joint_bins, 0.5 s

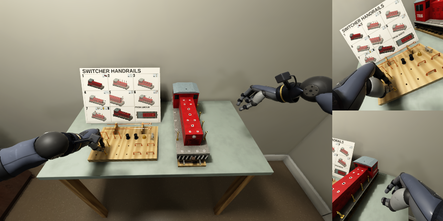R joints 72 75 -67 100 -87 47 -149, 580 -321 1013, 8 50 -86, 100 0 9, 4, tips 15 32 125, 16 60 125, 6 43 74, -10 40 66, -21 39 59. L joints 49 72 -64 127 40 -59 70, 483 259 875, 6 -17 -98, -100 -7 -5, 0, tips 15 -40 124, 17 -51 126, 7 -44 68, -10 -40 61, -21 -40 55. Torso joints 655. Base. Camera 134 -2 1375, 76 -2 -65, -2 -100 0

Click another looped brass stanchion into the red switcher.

128 128 128 128 128 128 128 12 128 128 128 128 128 128 128 128 128 128 128 128 128 128 128 132 129 131 131 135 123 126 1 128 128 128 128 128 128 128 128 127 128 127 127 128 128 128 128 128 128 128
